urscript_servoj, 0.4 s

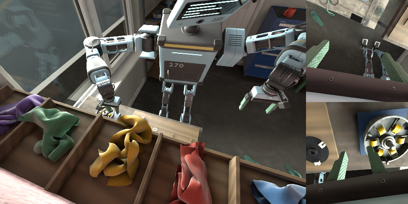R joints 121 70 -110 108 -90 79 39, 442 -396 945, 0 0 -100, -2 -100 0, 41. L joints -10 127 36 110 120 -80 38, 432 340 1121, 0 0 -100, 0 -100 0, 110. Torso joints 459. Base. Camera 940 -54 1685, -63 -12 -76, -18 98 -1
servoj([2.1057, 1.2241, -1.9285, 1.8892, -1.5684, 1.3790, 0.6775]) # right
rq_move(160) # right
servoj([-0.1821, 2.2203, 0.6307, 1.9121, 2.0914, -1.3914, 0.6593]) # left
rq_move(0) # left
set_torso([0.459])
set_base([0.000, 0.000, 0.0000])

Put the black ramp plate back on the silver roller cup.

servoj([2.0493, 1.0164, -1.9743, 1.9729, -1.6364, 1.2664, 0.9782]) # right
servoj([-0.1757, 2.2193, 0.6324, 1.9122, 2.0931, -1.3950, 0.6595]) # left
set_torso([0.457])
